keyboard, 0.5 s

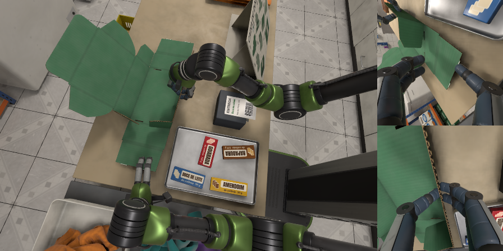R 5 652 363, -4 100 2, 93 5 -35, 0, tips 0 -7 145, 12 6 146, -12 9 145. L -99 656 84, 0 61 79, 0 79 -61, 54, tips 0 36 145, 12 -35 146, -12 -35 147. Base. Camera 727, 5 94 34, 100 -5 0

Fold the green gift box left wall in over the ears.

R> a2 r6 w1 L> d1 f22 s1 x1
